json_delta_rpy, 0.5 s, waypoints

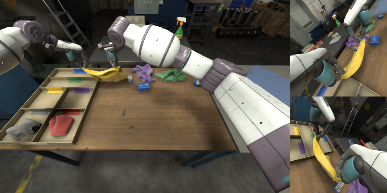R 793 189 1006, 0 0 -100, 82 58 0, 0, tips 21 58 149, 30 66 152, 6 66 151. L 793 398 1006, 0 0 -100, -84 55 0, 0, tips 20 -57 150, 32 -68 154, 6 -62 151. Base. Head 0 50. Camera 205 0 1408, 64 0 -77, 0 -100 0

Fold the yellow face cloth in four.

{"right": {"position": {"x": -19.1, "y": -10.5, "z": 52.1}, "rotation": {"roll": -0.1, "pitch": 0.2, "yaw": 0.0}, "thumb": {"thumb_x": 2.6, "thumb_y": 14.6, "thumb_z": -6.7}, "index": {"index_x": -0.5, "index_y": -12.0, "index_z": -5.1}, "middle": {"middle_x": 0.2, "middle_y": -1.2, "middle_z": -0.9}}, "left": {"position": {"x": -21.0, "y": -10.6, "z": 48.8}, "rotation": {"roll": 0.0, "pitch": 0.1, "yaw": 0.0}, "thumb": {"thumb_x": 4.2, "thumb_y": -17.4, "thumb_z": -7.8}, "index": {"index_x": -2.5, "index_y": 16.4, "index_z": -7.1}, "middle": {"middle_x": -0.2, "middle_y": 1.8, "middle_z": -1.2}}, "head": {"pan": -0.1, "tilt": -0.1}}
